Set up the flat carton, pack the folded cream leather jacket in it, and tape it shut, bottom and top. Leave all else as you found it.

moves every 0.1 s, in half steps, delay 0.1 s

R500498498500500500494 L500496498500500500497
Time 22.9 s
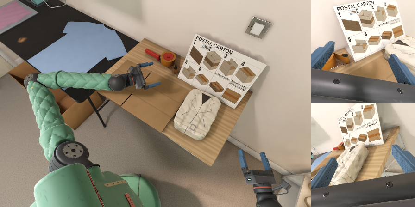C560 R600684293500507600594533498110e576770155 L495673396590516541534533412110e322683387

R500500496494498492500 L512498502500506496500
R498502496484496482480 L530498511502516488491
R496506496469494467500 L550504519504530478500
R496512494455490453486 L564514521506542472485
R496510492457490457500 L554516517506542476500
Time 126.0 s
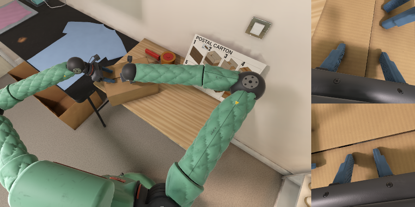C560 R454696407482584551595500532040e581624337 L428694407567571523532501405071e280677339

L508506484
L504508492
L502506496
L502506498498500500500
hold
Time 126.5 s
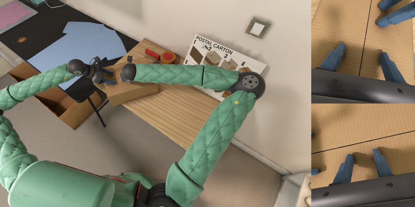C560 R454696407482584551595500532040e581624337 L428695405567570523532501405071e280678339

hold
R514464522
R529430547498498498503e504484488
R541432563490492492500e498484494
R551454575480484486508e484498512
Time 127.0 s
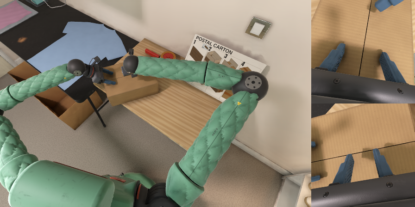C560 R458687414483585550594499534043e581622335 L428695405568570523532500405071e280678339

R559482585470478479500
R566496595464472473505
R568504595462470471500
R568504595462470471505
R564506589462470471500
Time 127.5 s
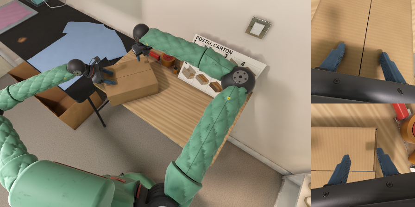C560 R475684439495598518582494556058e573624342 L428695405568570523532500405071e280678339

R561514583464472471500
R556528587468474473500
R552546593470478475500
R541570587474480480500
R529580573480482482500
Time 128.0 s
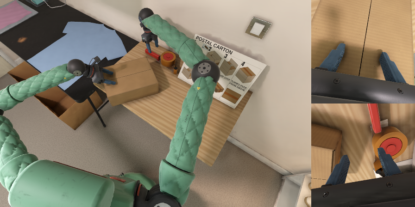C560 R490693465517598487565499576058e547633359 L428695405568570523532500405071e280678339

R515552540490490488500
R506514510
hold
hold
hold
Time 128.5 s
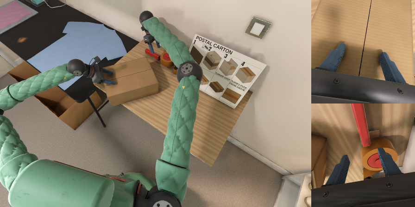C560 R493702472524595481560501580058e533642366 L428695405567570523532500405071e280677339

hold
R500500498
hold
hold
R502498498
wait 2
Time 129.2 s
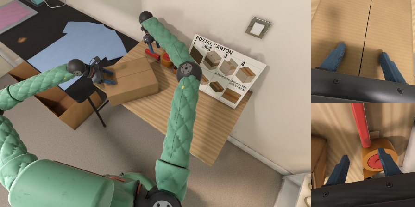C560 R492703472525595482560500580058e532642367 L428695405568570523532500405071e280678339

R508538504e474534514
R512576510500500500493e468552519
R510584508e472562520
R504570502500500500487
R502546496
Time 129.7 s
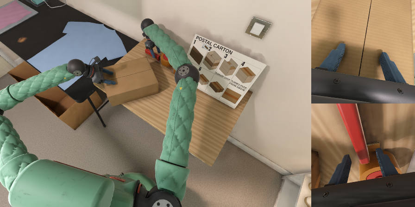C560 R494717474525595481560500580045e531648368 L428695405568570523532500405071e280678339

R502526496502500500495
R502512498
R502508498
hold
hold
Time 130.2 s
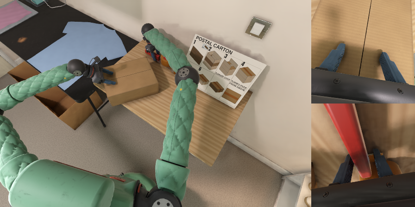C560 R494724474525595482560500580040e532652369 L428695405568570523532500405071e280678339

R502498496500500500460
hold
hold
hold
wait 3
R492460492
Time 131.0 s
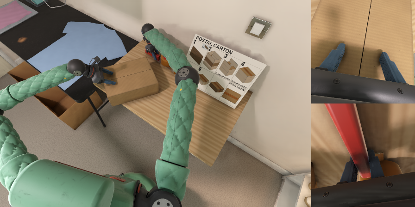C560 R494724474525595481560500580022e532652369 L428695405568570523532500405071e280678339

R484422488502500500500
R482398488508502504500
R482396490516504508500
R490392494528508516500
R498390494536510523500
